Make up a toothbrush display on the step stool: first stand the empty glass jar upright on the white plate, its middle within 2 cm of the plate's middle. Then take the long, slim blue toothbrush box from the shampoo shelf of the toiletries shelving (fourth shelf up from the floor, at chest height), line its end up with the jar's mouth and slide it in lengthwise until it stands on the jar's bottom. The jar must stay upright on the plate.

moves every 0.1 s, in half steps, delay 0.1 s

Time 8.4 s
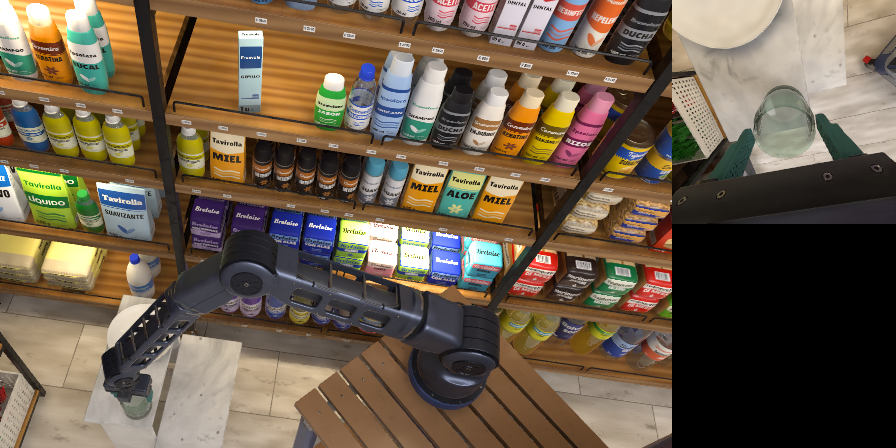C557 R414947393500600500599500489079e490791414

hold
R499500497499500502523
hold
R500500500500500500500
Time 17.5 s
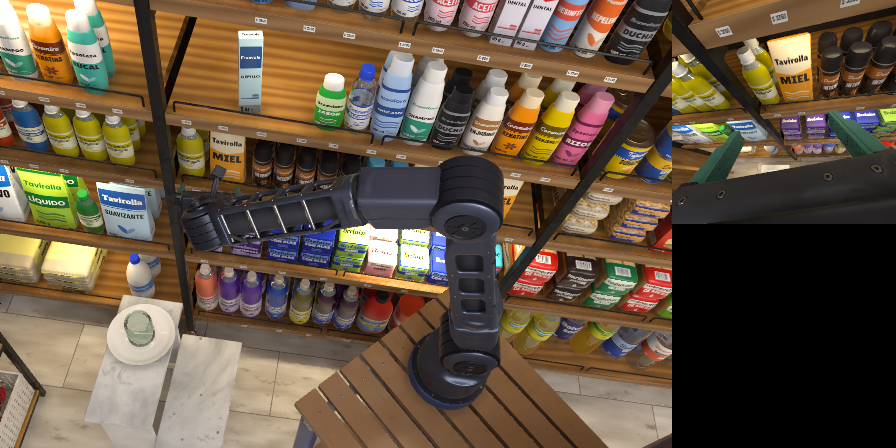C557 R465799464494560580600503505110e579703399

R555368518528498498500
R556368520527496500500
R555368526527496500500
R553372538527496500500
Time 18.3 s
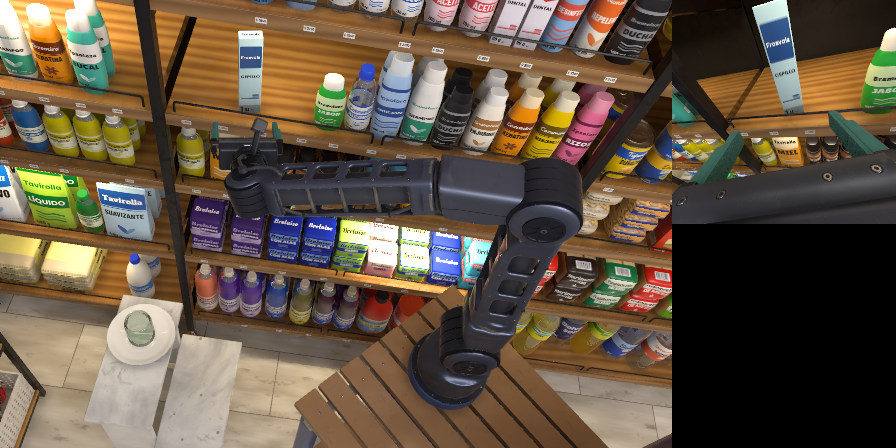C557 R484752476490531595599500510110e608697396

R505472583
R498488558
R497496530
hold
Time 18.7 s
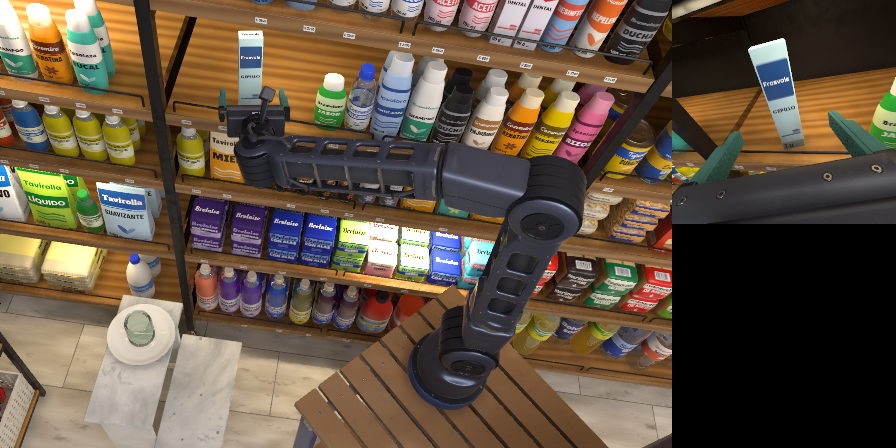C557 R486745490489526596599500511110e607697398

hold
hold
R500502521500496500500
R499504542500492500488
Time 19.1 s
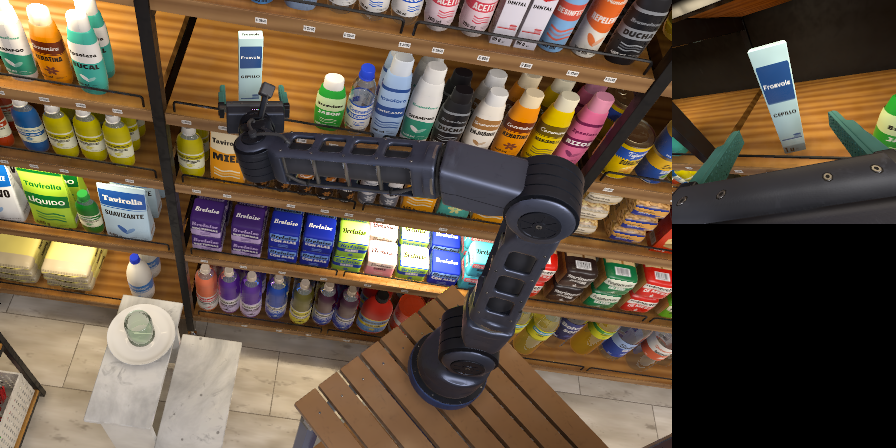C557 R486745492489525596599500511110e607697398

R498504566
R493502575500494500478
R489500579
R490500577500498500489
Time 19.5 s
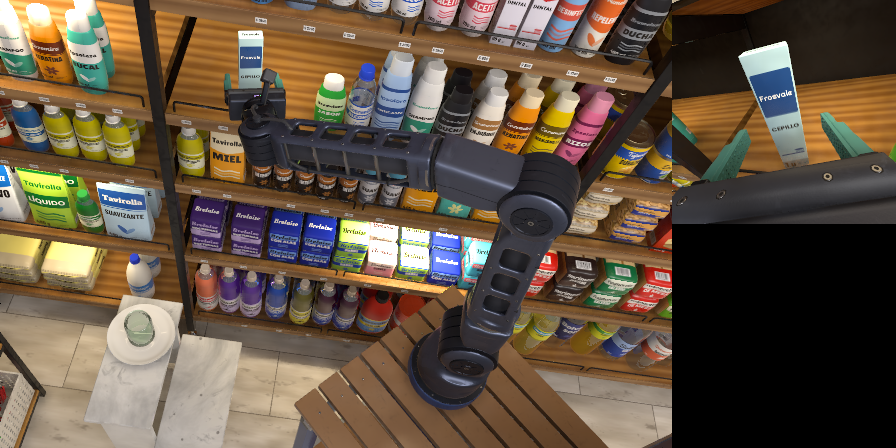C557 R485746503486526596599500515087e605698399

R490500564
R492500552
R495498530
R499498516
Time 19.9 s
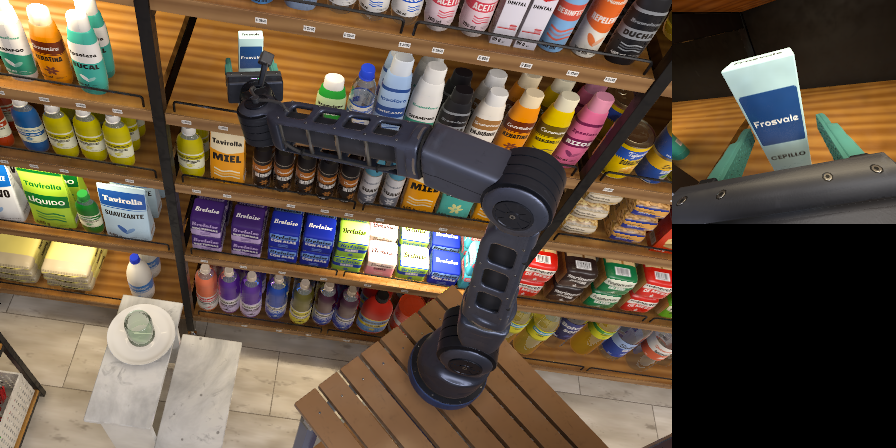C557 R483746514485526596599500515080e600698402

hold
R499500502502500501460
R500500500502500501460
R501500498500500500460
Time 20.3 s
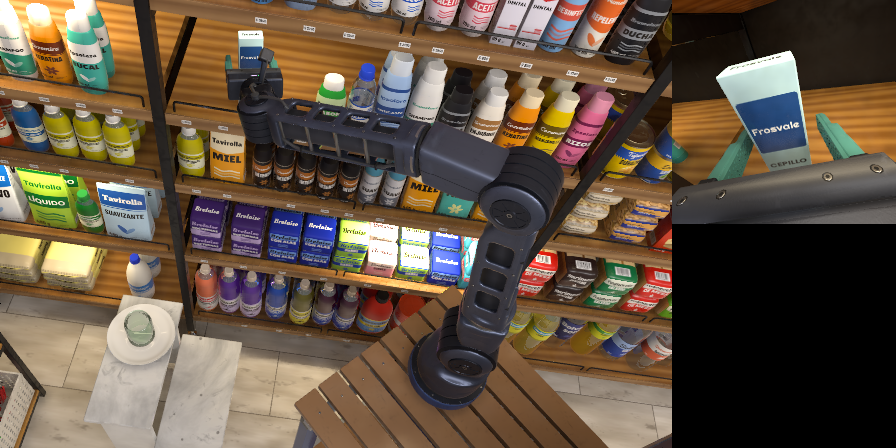C557 R483745515485525596599500516080e599698402

R501500498
R500500500500500500475
R500500500
R500496500
R500476500
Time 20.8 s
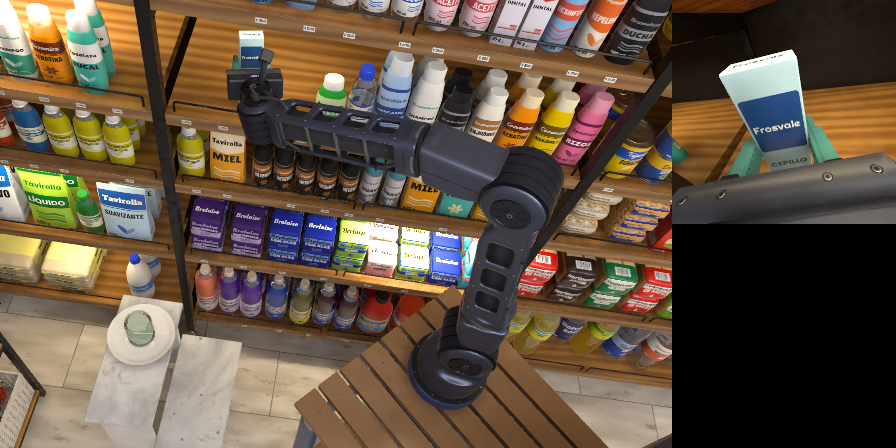C557 R483745515485525596599500516048e599698402

R498454499
R500442500
R500444500
R500460500
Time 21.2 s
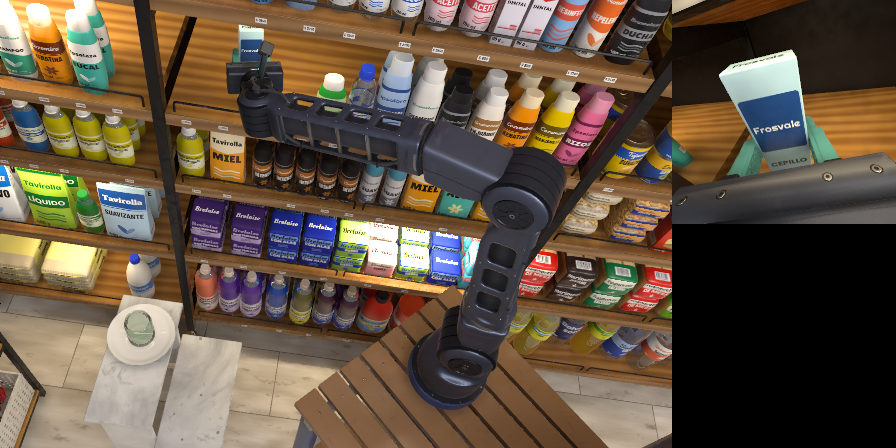C557 R483741515485525596599500516048e600698402

hold
hold
hold
hold
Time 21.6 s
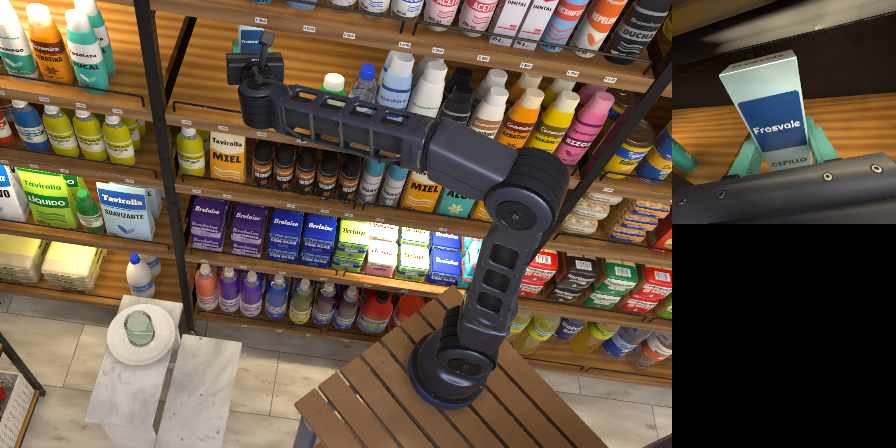C557 R483735515485525596599500516048e601698402

R504498476
R508498450
R514498418
R518500399
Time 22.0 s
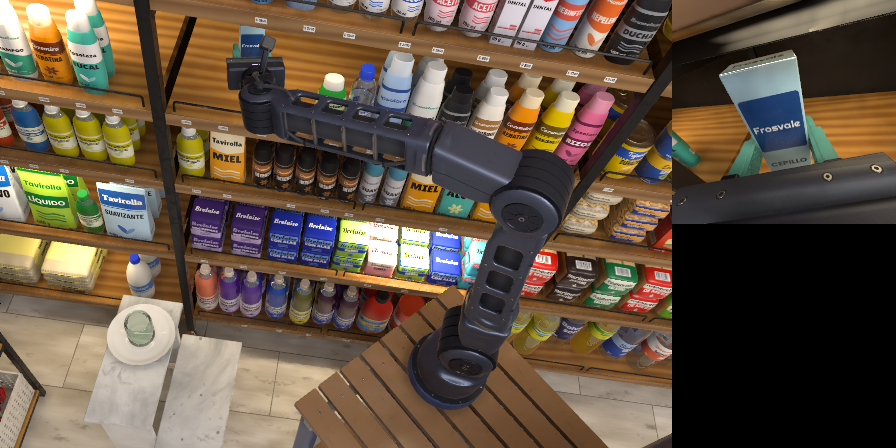C557 R484734510485525596599500516048e603698401

R518498384
R518502380
R513512380
R504526384
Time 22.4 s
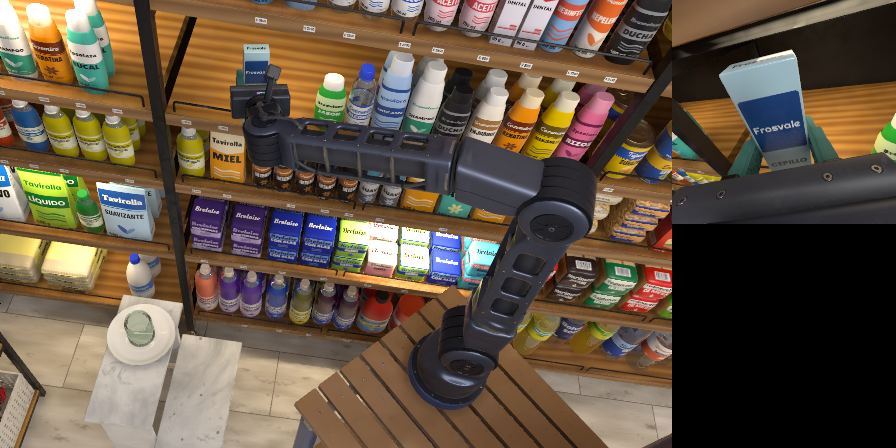C557 R487735493485525596599500516048e612697397

R487552397498502499500
R469576414
R454598439
R444610459500502500500
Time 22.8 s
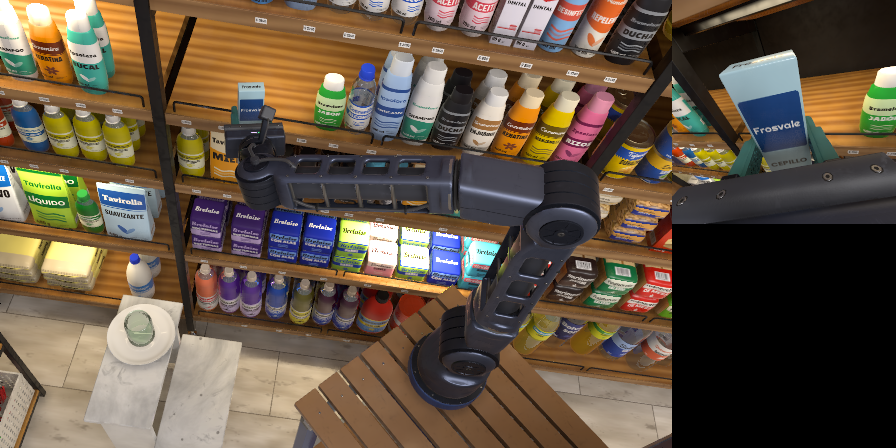C557 R484744473485525596599500515048e613697395

R437616475500504500500
R432616482
R432616484
R433616485
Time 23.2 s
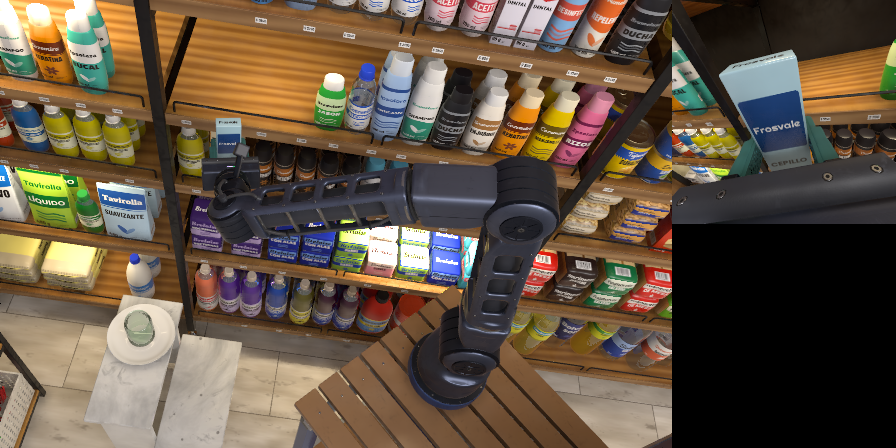C557 R474764469487525596599500513048e597698397

R436616484500502500500
R436618484e384534502
R434618483
R434618483500502500500
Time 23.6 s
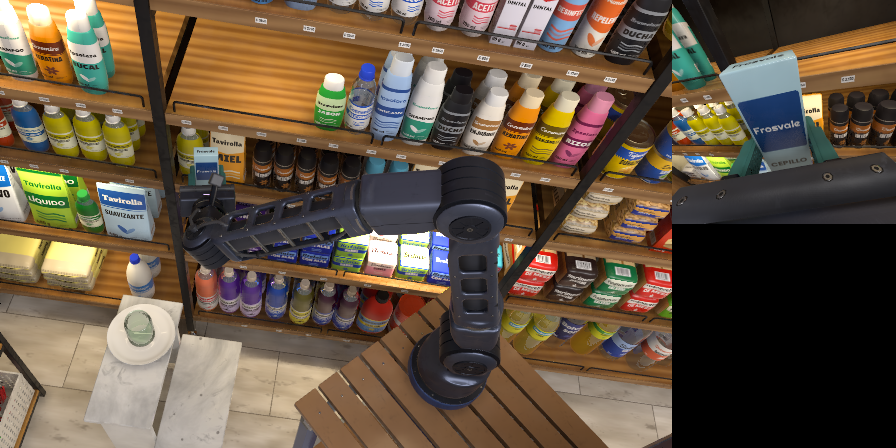C557 R462784466488525596599500512048e578703399

R435618481
R437620482500502500500
R437620482
R435618481500502500500
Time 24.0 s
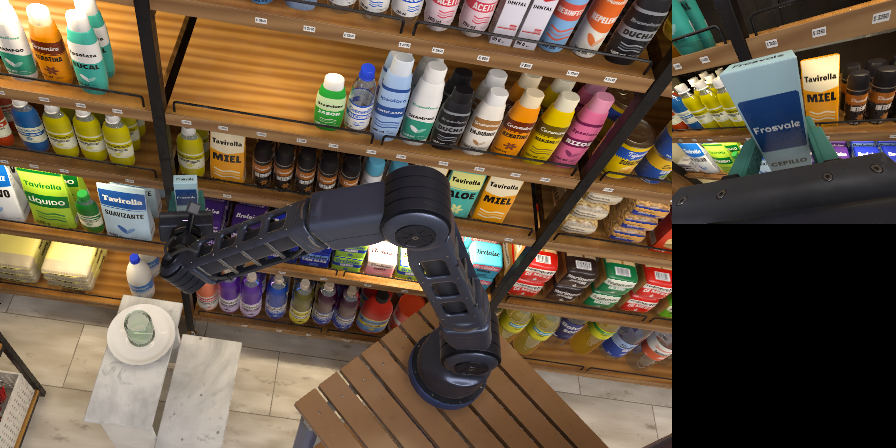C557 R451805463490525596599500511048e558711399

R434618483
R434618483500502500500
R436618484
R436616484500502500500
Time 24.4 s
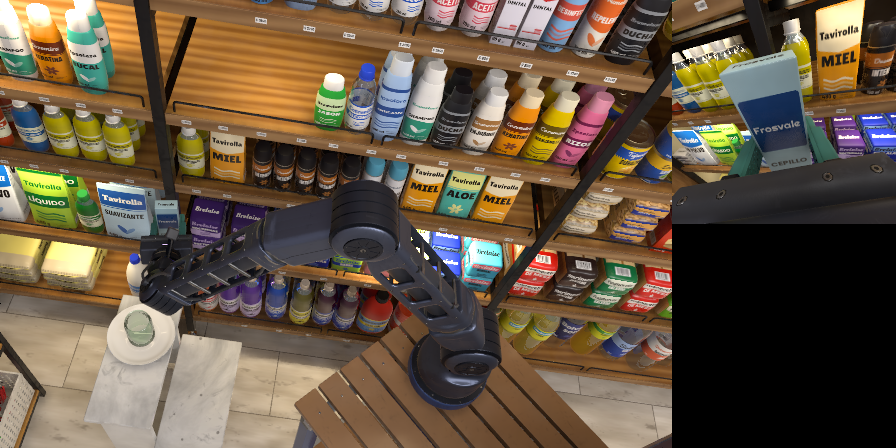C557 R441823460491525596600500510048e538723399

R434616483
R434616483
R434618483498502499500
R436618484
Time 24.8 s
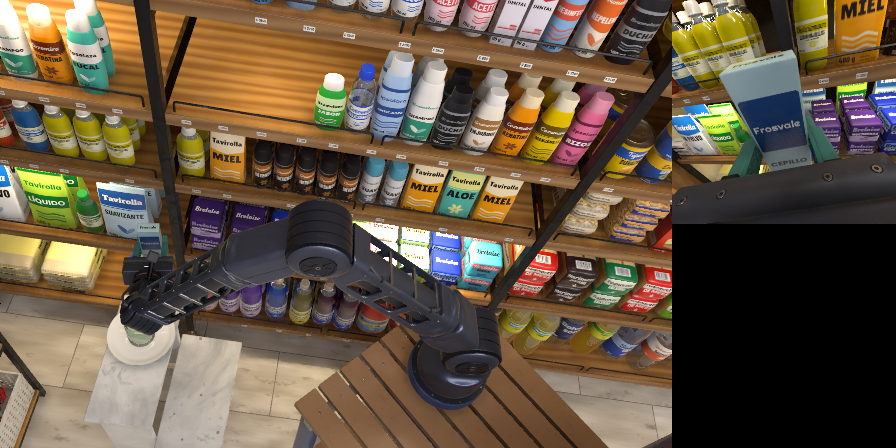C557 R428846457492525597600500508048e521738398

R436618484500502500500
R438618484
R442618485
R450618486500500500500
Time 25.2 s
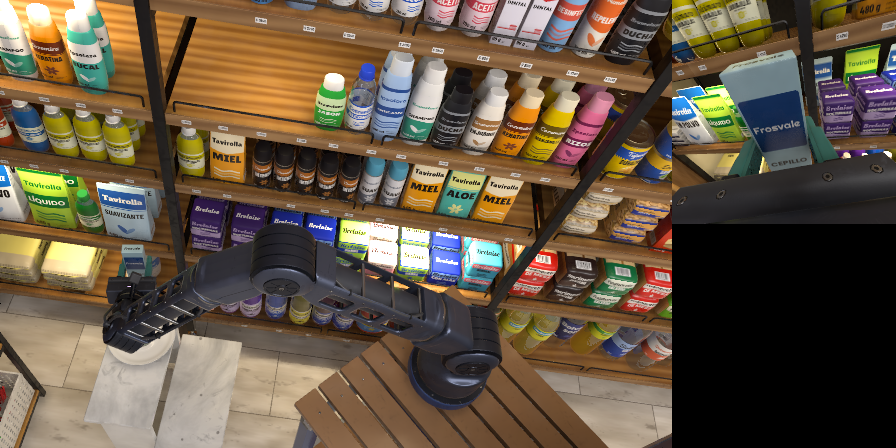C557 R417867454494525597600499507048e506756397

R459618489e441606500
R467616491
R477614495500500500500
R485608495
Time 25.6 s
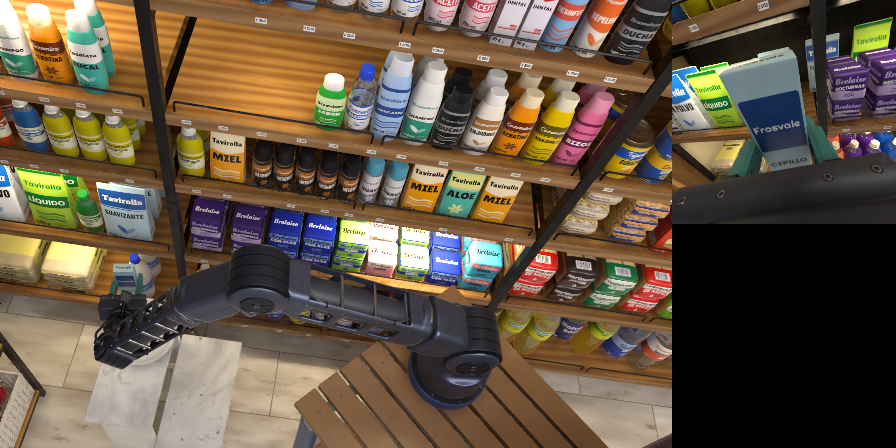C557 R410887452494525597600499506048e495774396

R492592498
R498570499
R500540500
R500518500
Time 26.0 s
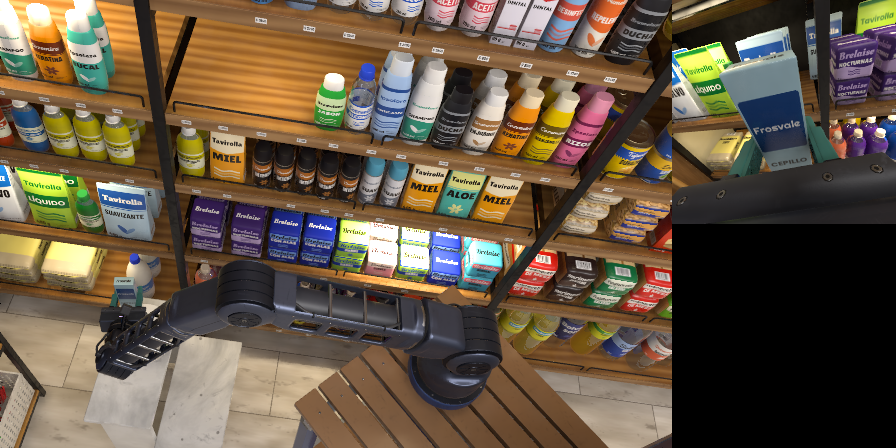C557 R408902452494525597600499506048e490788395

hold
hold
hold
R502512501501502498500
R502526501
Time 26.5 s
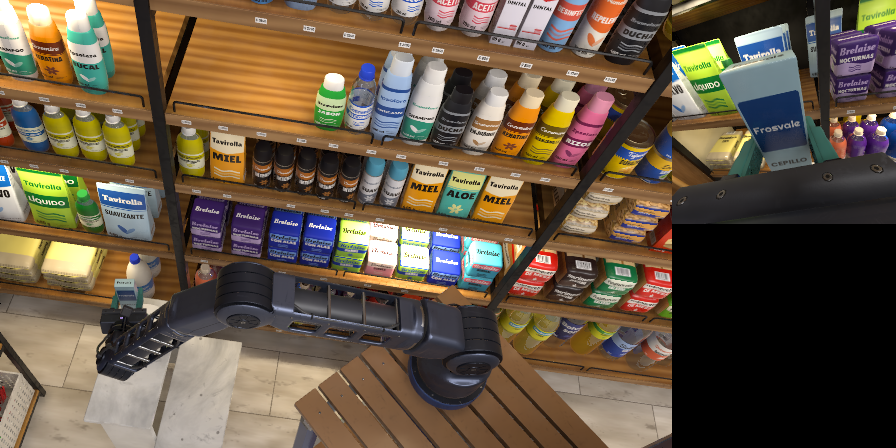C557 R408904452494525597600499506048e489790395

R502536501
R502536501
R502536501e491528508
R502542501
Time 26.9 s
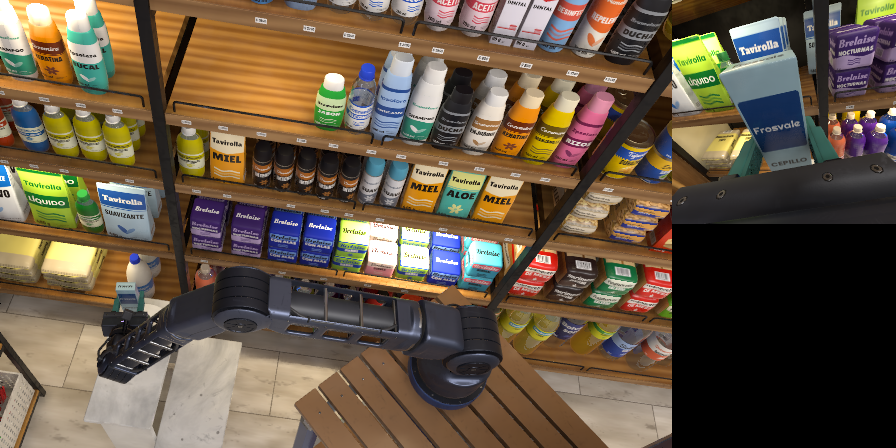C557 R409909452495525597600499505048e488794395

R502554501
R501566498
R500574500
R498576499
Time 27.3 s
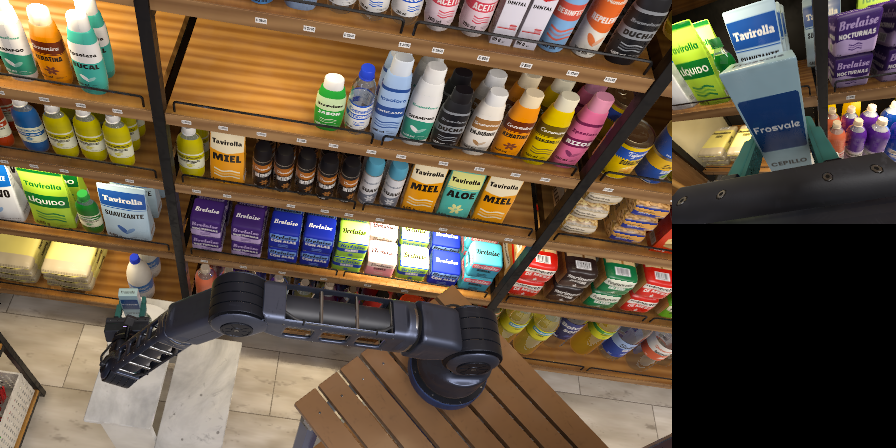C557 R409917452495525597600499505048e486801396

R498570499
R498558499
R500546500
R502536501
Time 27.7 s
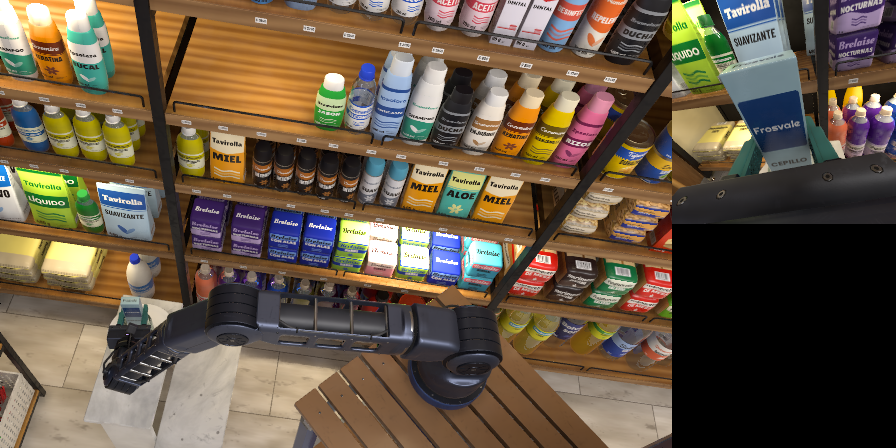C557 R409931452495525597600499505048e484813395

R502522501
hold
R500504500
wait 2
R500504500500500500540
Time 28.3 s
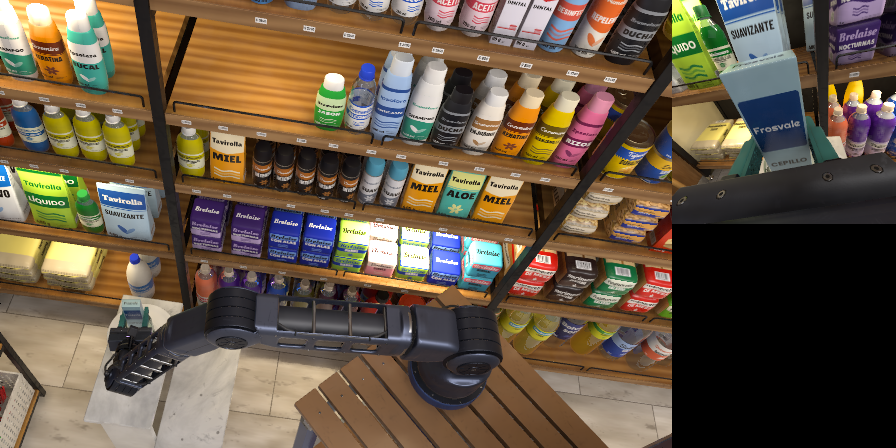C557 R409934452495525597600498505048e483816395

R500504500500500500540
R500504500500500500540
R500504500500500500540
R500502500500500500536
R500498500
hold
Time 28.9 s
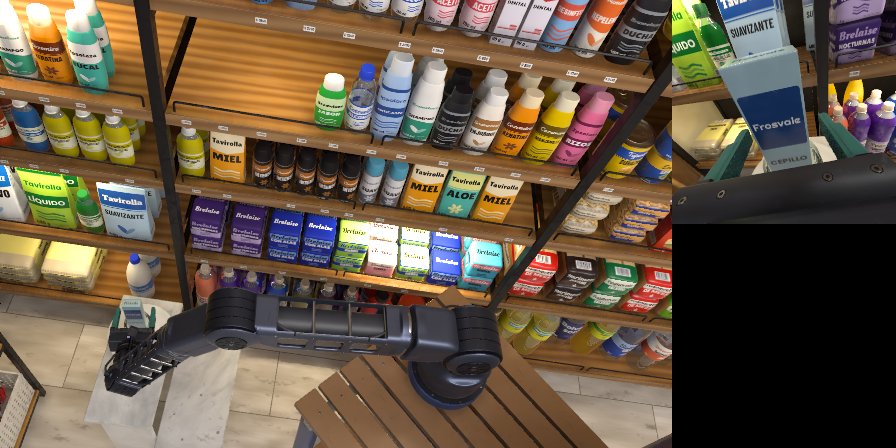C557 R409935452495525597600498505088e483817395

hold
R501498490
R502492469
R503486444e502484480
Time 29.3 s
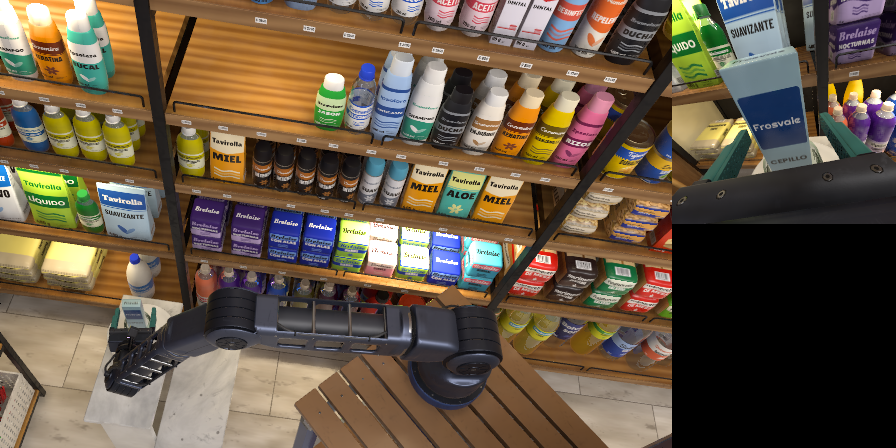C557 R409934451495525597600498505089e483817395

R505478420
R507466408
R505450399
R505432407
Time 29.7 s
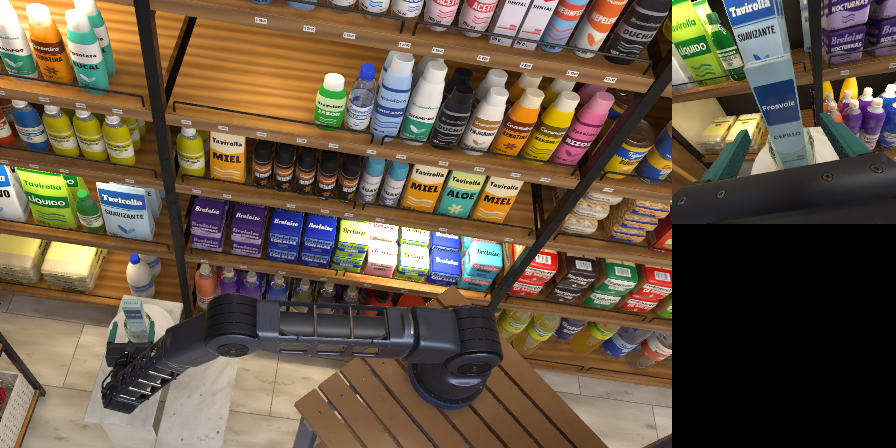C557 R409931439495525597600498506089e484813389

R505420411
R504414423
R504418430e519434475
R504430442
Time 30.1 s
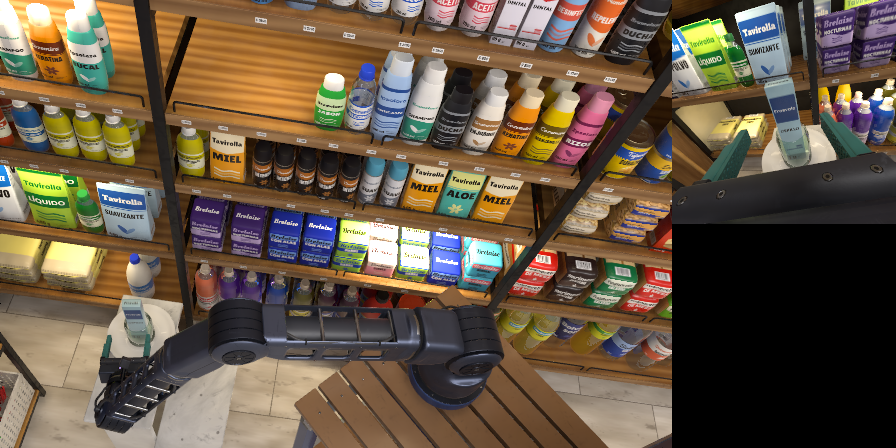C557 R410918424495525597600499506089e486802381

R503444453
R502464467
R501480484
hold
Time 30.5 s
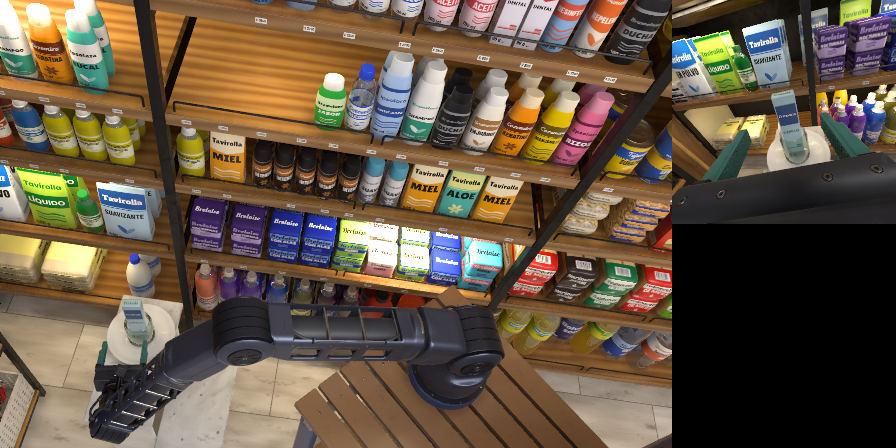C557 R411908415495525597600498506089e489794378

hold
hold
hold
hold
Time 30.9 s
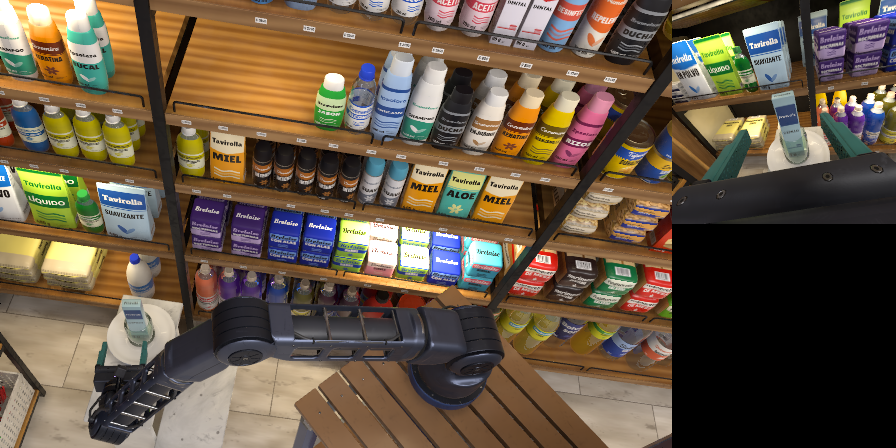C557 R411907414495525597600498506089e489794377

hold
hold
hold
hold
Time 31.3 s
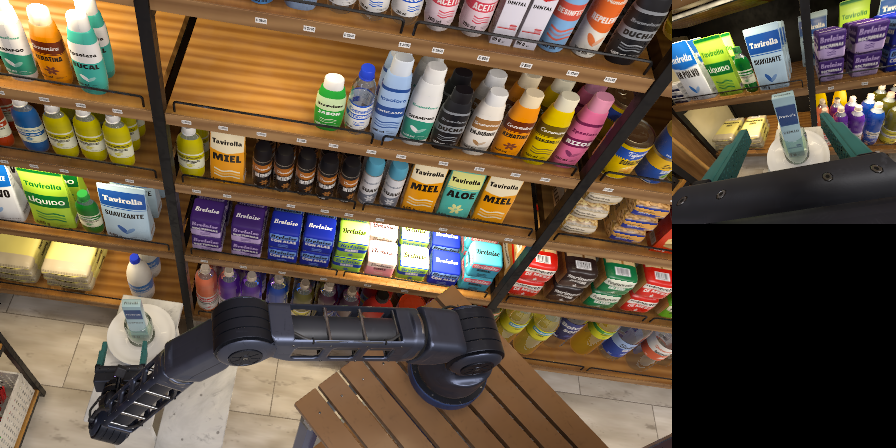C557 R411907414495525597600498505089e489794377

done
